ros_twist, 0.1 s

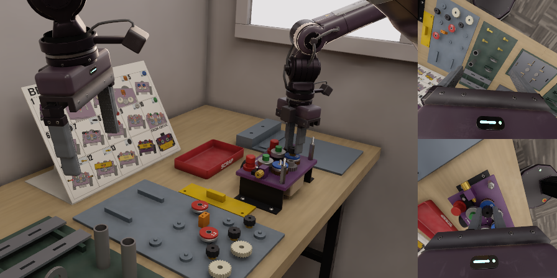R 472 -329 108, 0 0 -100, -93 36 0, 24. L 523 285 304, -4 -14 -99, -36 93 -11, 110. Base. Camera 85 652 541, 51 -77 -38, -82 -57 3

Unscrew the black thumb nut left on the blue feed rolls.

right_twist: {linear: {x: 0.004, y: 0.001, z: 0.000}, angular: {x: 0.00, y: 0.00, z: 2.20}}
right_gripper: {position: 0.020}
left_twist: {linear: {x: 0.001, y: -0.004, z: 0.000}, angular: {x: 0.00, y: 0.00, z: 0.00}}
left_gripper: {position: 0.110}
cmd_vel: {linear: {x: 0.000, y: 0.000}, angular: {z: 0.00}}
